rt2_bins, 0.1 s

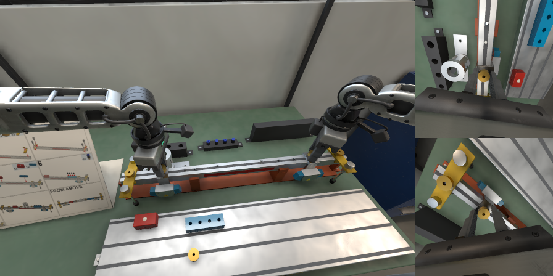R 387 -371 115, 0 0 -100, -81 58 0, 33. L 388 88 115, 0 0 -100, -98 17 0, 25. Base. Head -7 46. Camera 120 -10 501, 69 -8 -72, -12 -99 0

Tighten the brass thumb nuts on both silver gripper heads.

0 128 128 128 128 128 166 178 128 128 128 128 128 89 254 128 128 128 128 128
